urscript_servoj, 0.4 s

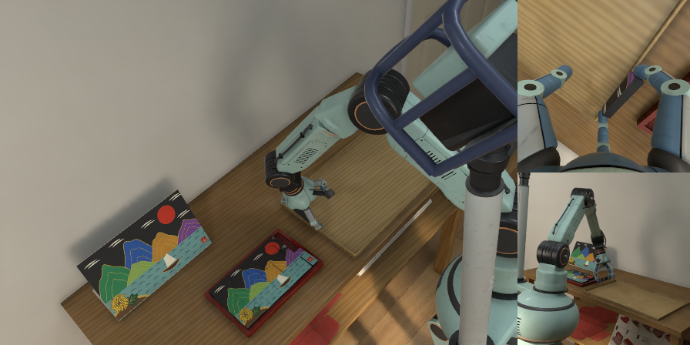R joints -22 36 101 -29 50 -43, 449 103 59, -3 -36 -93, 5 93 -36, 99, tips 0 -58 147, 50 27 146, -50 27 147. Torso joints 278. Base. Camera -226 748 1221, 56 -40 -73, -69 -71 -13
servoj([-0.3852, 0.6292, 1.7560, -0.5108, 0.8715, -0.7501])
rq_move(78)
set_thumb([0.000, -0.058, 0.147])
set_index([0.050, 0.027, 0.146])
set_middle([-0.050, 0.027, 0.147])
set_torso([0.278])
set_base([0.000, 0.000, 0.0000])

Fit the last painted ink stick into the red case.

servoj([-0.4485, 0.7169, 1.6889, -0.7097, 1.1105, -0.5719])
rq_move(104)
set_thumb([0.000, -0.059, 0.147])
set_index([0.045, 0.026, 0.147])
set_middle([-0.045, 0.026, 0.147])
